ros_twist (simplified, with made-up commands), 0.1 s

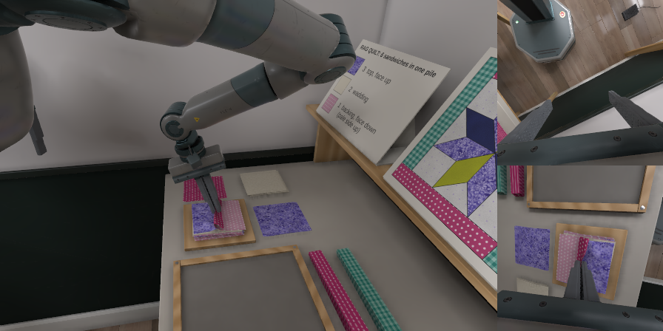R 451 -250 59, 8 -26 -96, -29 92 -27, 2. L 443 277 193, 0 0 -100, 0 100 0, 128. Base. Camera -222 -438 598, 85 13 -51, 15 -99 1

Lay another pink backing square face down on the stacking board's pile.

right_twist: {linear: {x: -0.008, y: 0.019, z: -0.016}, angular: {x: -0.07, y: -0.04, z: -0.03}}
right_gripper: {position: 0.003}
left_twist: {linear: {x: 0.000, y: 0.000, z: 0.000}, angular: {x: 0.00, y: 0.00, z: 0.00}}
left_gripper: {position: 0.128}
cmd_vel: {linear: {x: 0.000, y: 0.000}, angular: {z: 0.00}}
